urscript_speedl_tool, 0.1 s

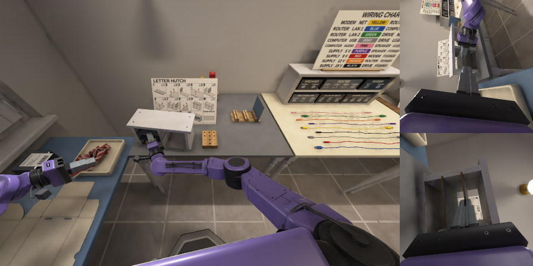R -271 549 473, -45 0 89, 0 -100 0, 3. L -437 479 273, 72 31 62, -24 95 -20, 0. Base. Head -10 48. Camera 658, 0 74 67, 100 0 0

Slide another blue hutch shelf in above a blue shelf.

speedl(in_tool([0.000, 0.000, 0.000, 0.00, 0.00, 0.00]), a=5) # right
rq_move(215) # right
speedl(in_tool([0.000, 0.000, 0.000, 0.00, 0.00, 0.00]), a=5) # left
rq_move(254) # left
set_base([0.000, 0.000, 0.00])
set_head([0.00, 0.00])
